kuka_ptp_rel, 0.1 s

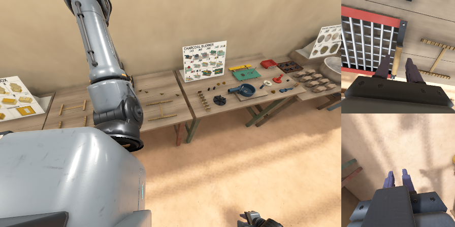R joints 59 11 -79 43 -69 -24 115, 554 -130 771, 0 -1 -100, 0 -100 1, 24. L joints 17 130 -115 121 3 6 -5, -66 592 948, -1 0 -100, 98 18 -1, 42. Torso joints 487. Base. Head 85 58. Camera 166 69 1606, 5 53 -85, 100 -9 0

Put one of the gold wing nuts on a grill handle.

L: PTP_REL {A1 -0.10, A2 0.26, A3 0.00, A4 0.01, A5 0.03, A6 0.25, A7 -0.07}
